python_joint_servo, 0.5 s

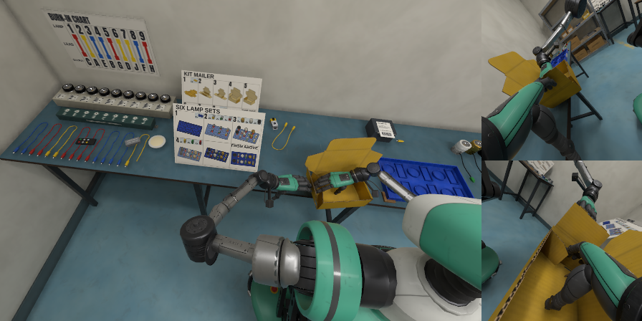R joints 46 25 -58 73 100 -66 -79, 447 7 830, -5 26 -96, -20 94 27, 96, tips 15 -12 122, 21 106 124, 4 106 125, -13 107 122, -26 96 106. L joints 19 69 -42 109 121 -42 -77, 383 178 876, 9 -33 -94, -23 91 -35, 96, tips 15 33 110, 21 -126 111, 4 -127 112, -13 -127 108, -30 -122 87. Torso joints 315. Base. Camera -83 385 1746, 58 4 -82, 13 -99 5
right.servo_j([0.804, 0.435, -1.017, 1.270, 1.739, -1.145, -1.375])
right.gripper.move(0.096)
right.move_thumb(0.015, -0.012, 0.122)
right.move_index(0.021, 0.106, 0.124)
right.move_middle(0.004, 0.106, 0.125)
right.move_ring(-0.013, 0.107, 0.122)
right.move_little(-0.026, 0.096, 0.106)
left.servo_j([0.325, 1.213, -0.726, 1.895, 2.103, -0.735, -1.342])
left.gripper.move(0.096)
left.move_thumb(0.015, 0.033, 0.110)
left.move_index(0.021, -0.126, 0.111)
left.move_middle(0.004, -0.127, 0.112)
left.move_ring(-0.013, -0.127, 0.108)
left.move_little(-0.030, -0.122, 0.087)
torso.move(0.315)
base.move(0.000, 0.000, 0.000)

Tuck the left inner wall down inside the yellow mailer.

right.servo_j([0.792, 0.426, -1.008, 1.250, 1.758, -1.147, -1.402])
right.move_thumb(0.015, -0.008, 0.123)
right.move_index(0.021, 0.105, 0.125)
right.move_little(-0.027, 0.096, 0.106)
left.servo_j([0.232, 1.284, -0.655, 1.857, 2.242, -0.781, -1.497])
left.move_thumb(0.015, 0.019, 0.119)
left.move_index(0.021, -0.099, 0.126)
left.move_middle(0.004, -0.100, 0.125)
left.move_ring(-0.013, -0.102, 0.121)
left.move_little(-0.028, -0.102, 0.104)
